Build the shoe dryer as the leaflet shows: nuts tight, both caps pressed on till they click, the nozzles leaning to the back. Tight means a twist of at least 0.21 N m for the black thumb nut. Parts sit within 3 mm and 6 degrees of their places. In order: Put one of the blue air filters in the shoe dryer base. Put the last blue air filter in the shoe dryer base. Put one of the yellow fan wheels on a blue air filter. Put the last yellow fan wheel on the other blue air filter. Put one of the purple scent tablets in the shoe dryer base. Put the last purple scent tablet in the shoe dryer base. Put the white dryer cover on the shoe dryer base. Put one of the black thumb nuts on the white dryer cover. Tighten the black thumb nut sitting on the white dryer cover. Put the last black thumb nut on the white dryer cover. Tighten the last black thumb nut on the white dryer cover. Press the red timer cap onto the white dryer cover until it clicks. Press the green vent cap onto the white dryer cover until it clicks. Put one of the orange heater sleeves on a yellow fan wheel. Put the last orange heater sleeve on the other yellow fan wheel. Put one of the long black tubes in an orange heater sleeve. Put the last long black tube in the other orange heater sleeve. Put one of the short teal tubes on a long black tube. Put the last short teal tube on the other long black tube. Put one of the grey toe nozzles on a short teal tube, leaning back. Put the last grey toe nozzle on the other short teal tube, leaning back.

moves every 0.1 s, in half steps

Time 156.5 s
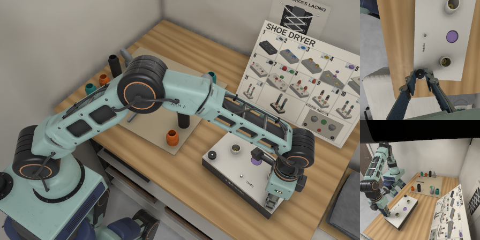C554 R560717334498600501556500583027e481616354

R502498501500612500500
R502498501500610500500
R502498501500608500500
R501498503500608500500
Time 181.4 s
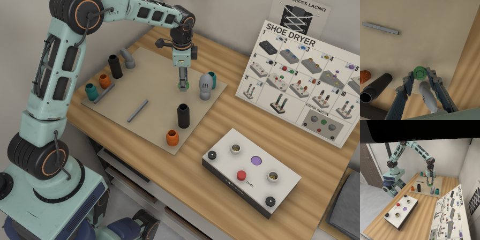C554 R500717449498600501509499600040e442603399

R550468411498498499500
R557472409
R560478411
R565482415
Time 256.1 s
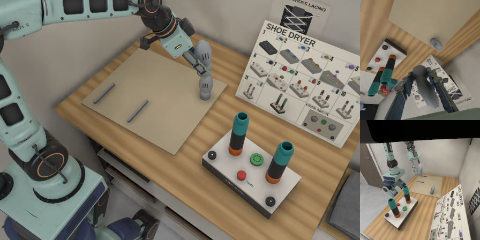C554 R514663414548587511480499598042e413579352

R559502434500538500500
R558502435500536500500
R558500435498536499500
R556500437498536499500
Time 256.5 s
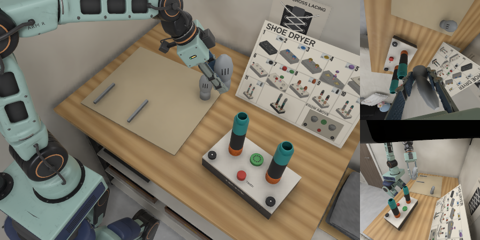C554 R525663401549587499504499600042e419580356

R557502433501536498500
R557502433501536498500
R556502435498536499500
R560502436498538499500
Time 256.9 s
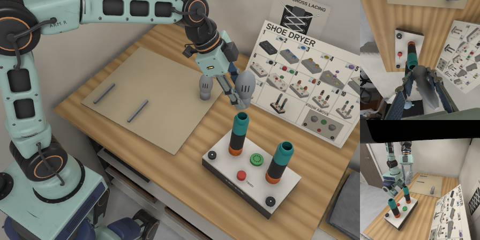C554 R538664386547587485531499595042e427582361

R563502435501538498500
R561502434501536498500
R558502435498536499500
R558504437498536499500
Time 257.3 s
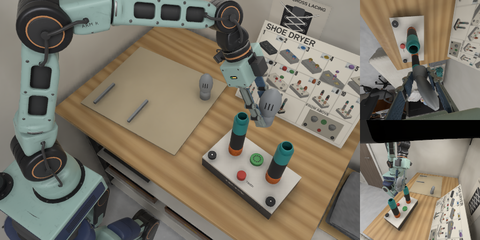C554 R553664370539587471560500580042e439586367

R555508439499536497500
R549510443501536498500
R543512449501534498500
R531512466498528499500
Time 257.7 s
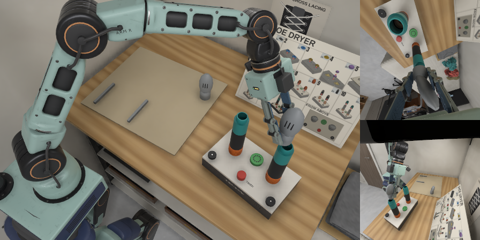C554 R563667358530587462579499561042e453594372

R517512481498524499500
R506508494
hold
R498498499501500498500
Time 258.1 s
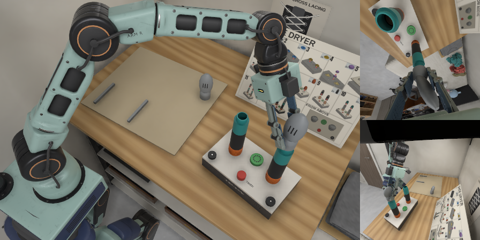C554 R564668356528587459584499555042e458598374

hold
hold
R502504501499500502500
R502508501
R502510501
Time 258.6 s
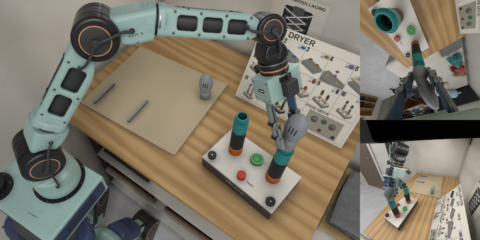C554 R565669356527587459584500554042e458599374

R500510500
R501514498
R501518498
R499520497502500501500
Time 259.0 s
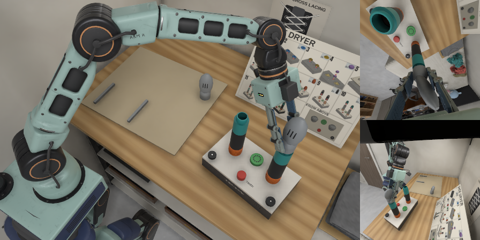C554 R565672356527587459584500554042e459599374

R500516500
R501508498
R500504500
hold
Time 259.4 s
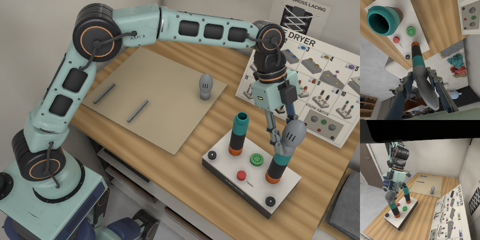C554 R565674356527587459584499554042e459599374

hold
R500504500500500500515
R500504500500500500511
hold
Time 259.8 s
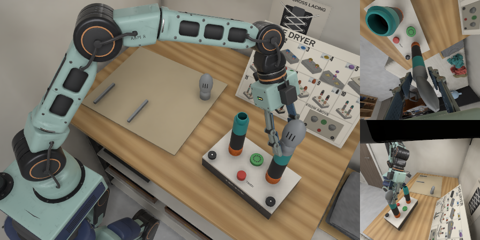C554 R565675356527587459584499554053e459599374

hold
R499496502
R496486507
R489472513
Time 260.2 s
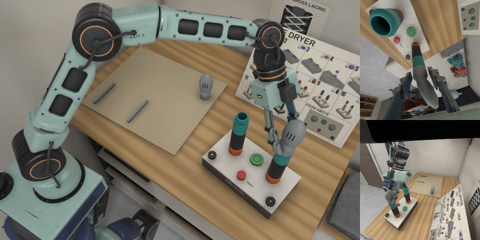C554 R564674357527587459584499554053e459599374

R484454522
R480446527
R473454529
R462472531500500500506
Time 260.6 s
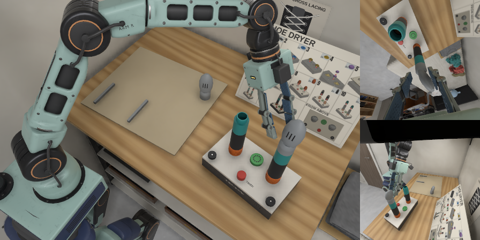C554 R559663363527587459584499554053e454596375

R440488539500498500503
R425500546
R420510559499498502500
R428516568499498502500
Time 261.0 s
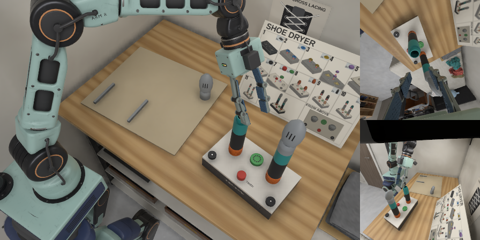C554 R543663374528587460583499556056e442590375

R438520580499496502500
R447520587
R455522594499498502500
R459522594499496502500
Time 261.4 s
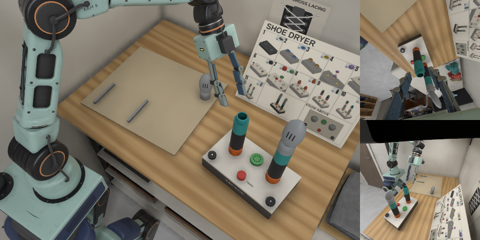C554 R532668394529587460581499558056e436589379

R463522595
R463522595500496500500
R465524596
R466524594502496501500
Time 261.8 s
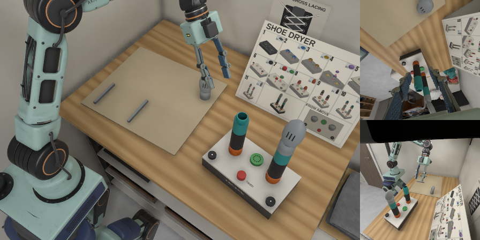C554 R524673416530587461580500560056e435593388

R468528593502496501500
R471532591500496500500
R470538593500496500500
R471544591500496500500
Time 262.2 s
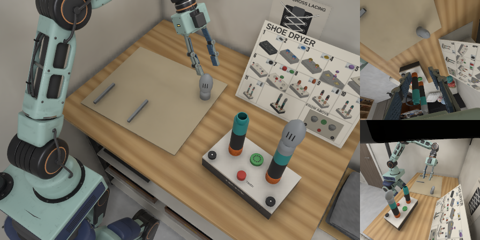C554 R518680436531587461578500563056e436600400

R471546585500496500500
R474552582500496500500e508544545
R476564570503496499500
R480578559503496499500
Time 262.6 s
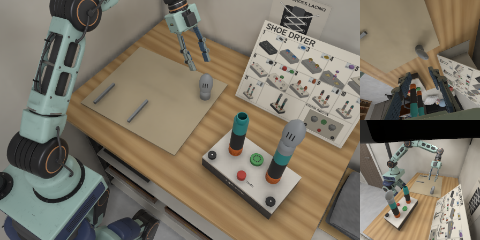C554 R512693453533587462576499565056e437610410

R485588543500496500500
R494590530500496500500
R505580510
R510564495
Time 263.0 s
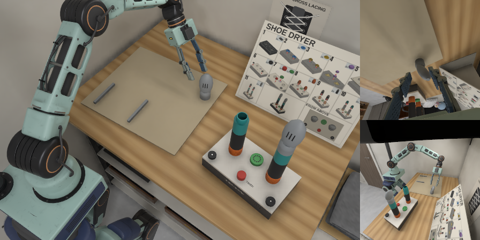C554 R511710458533586462575500566056e438620418

R510542491
R507524492
R504510495
hold
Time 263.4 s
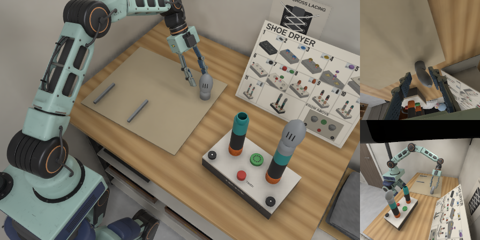C554 R513716456533587463575500566056e439622419

hold
hold
R503510497
R508524490
R514538484500498500500
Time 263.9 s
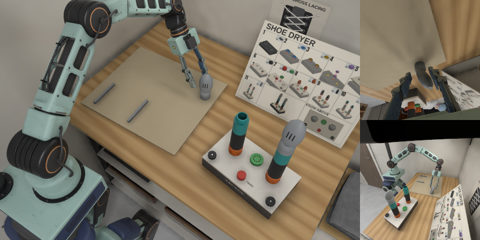C554 R513719455533587463575500566056e440623419

R519542483
R518540485
R515534488
R511522491
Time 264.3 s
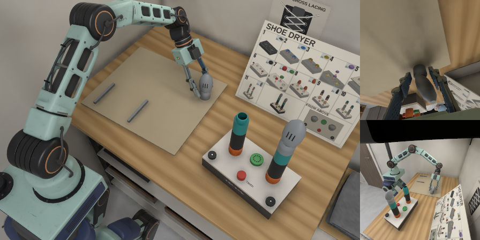C554 R517727452534587463574500567056e442626420

R506514494
R503508497
hold
hold
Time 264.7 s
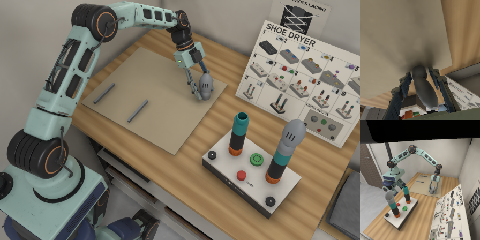C554 R518729451534587463574499567056e443626420

R500498500500500500475
hold
hold
hold
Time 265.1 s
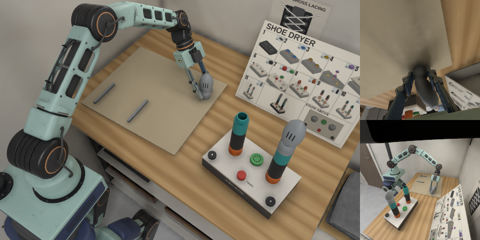C554 R518729451534587463574499567041e443626420

hold
hold
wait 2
R500484500
R505470498
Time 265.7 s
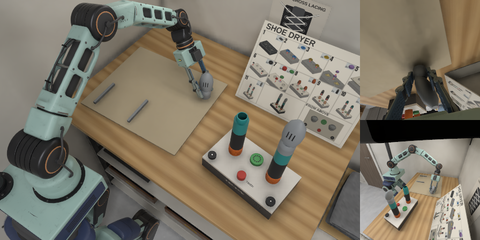C554 R518728451534587463574499567041e443626419

R523460483500502500500
R544462464500504500500
R556468454500508500500
R558474448500510500500
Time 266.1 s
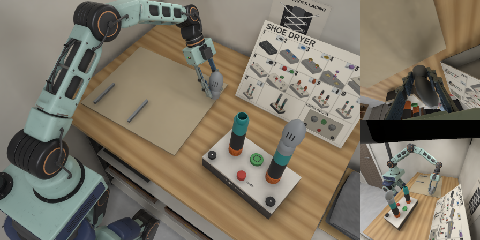C554 R528719443532587462577499563041e446622415

R545464442500514500500
R529448434500516500500
R516430429498518499500e508458458
R508420427498518499500e500452456
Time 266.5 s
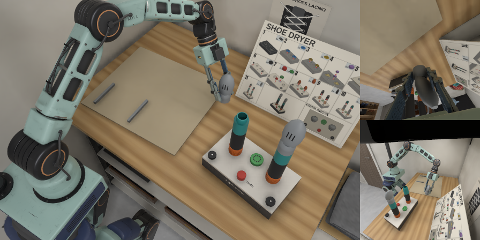C554 R534707428527587458584499554041e450616408

R501418430500518500500
R495418435500518500500
R488420437497518501500
R485416433497520501500
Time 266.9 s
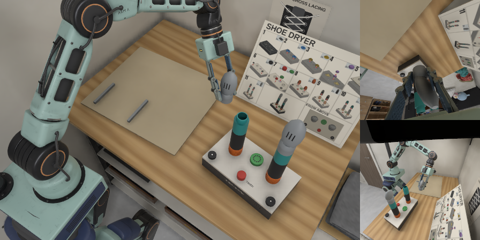C554 R532691415523587456590499544041e447605399

R487416434497520501500
R491420434497518501500
R496422431497518501500
R501424429498518499500
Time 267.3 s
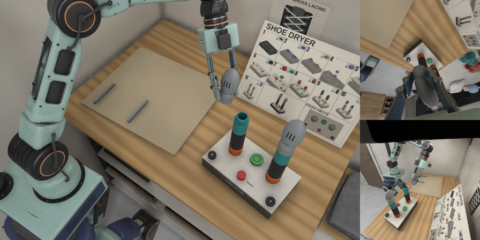C554 R530671398515587452596499529041e444598391

R515444433500514500500
R527468440500510500500
R536492445497508501500
R538506456
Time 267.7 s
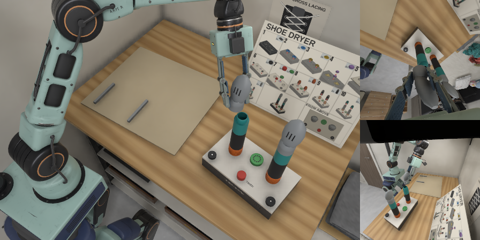C554 R536665385511587451598500521041e447597386

R529516470
R516516484
R506510494
hold
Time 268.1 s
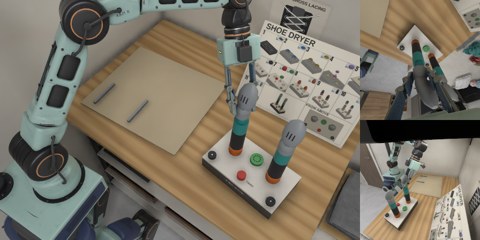C554 R539668382511586451598500522041e450598386

hold
R502504501501500498500
R502510501
R500512500
R500512500
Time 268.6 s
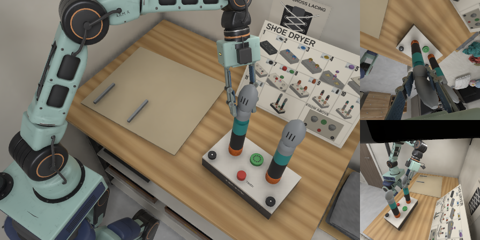C554 R540669382512586451598499522041e450598386

R501516498
R501520498
R500518500
R500516500
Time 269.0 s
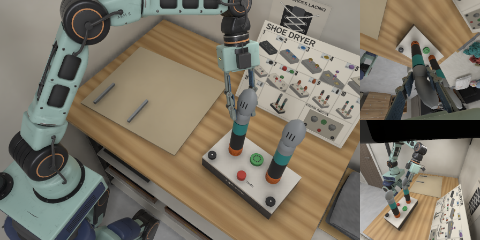C554 R540673381511586451598499521041e450599386

hold
hold
R500506500
R500508500
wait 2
R500508500501500503515
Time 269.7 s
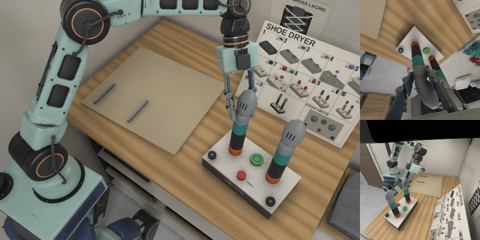C554 R540674381512586451598499522041e450599386

R500508500501500503511
R500508500500500500500
R500500500
R499490504
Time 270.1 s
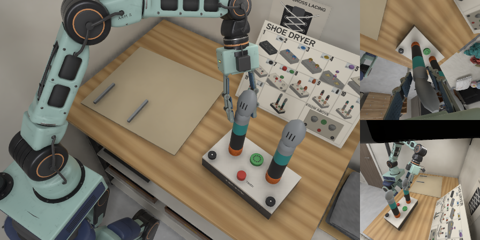C554 R540675381511586451598499522052e450599387

R496478511
R493464521
R490452528
R488452534
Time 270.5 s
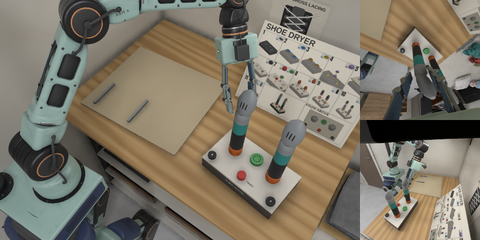C554 R538668386511587451598499522052e449599387

R481464536
R467482540
R446502545
R428510549
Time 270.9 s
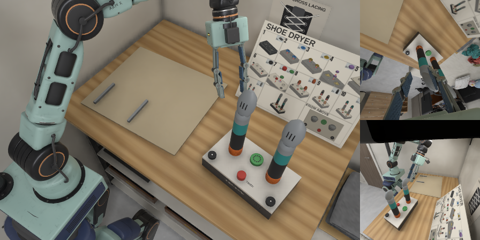C554 R531663395511587451598499522052e445597389

R418506548
R415502545e456476491
R418500542
R428498537
